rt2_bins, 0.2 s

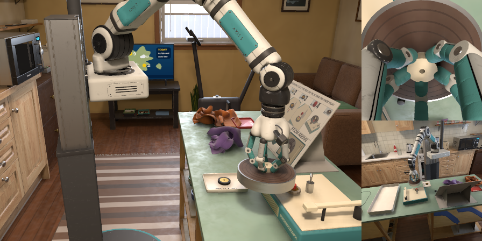R 416 -492 157, 0 0 -100, -32 95 0, 30, tips 0 -22 145, 21 -8 145, 13 18 145, -14 19 145, -21 -6 145. Base. Camera -49 -1200 573, 27 90 -33, 96 -28 1

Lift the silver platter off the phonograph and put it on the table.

0 100 131 107 128 128 118 231 128 128 128 128 128 128 128 128 128 128 128 128 128 128 128 128 128 128
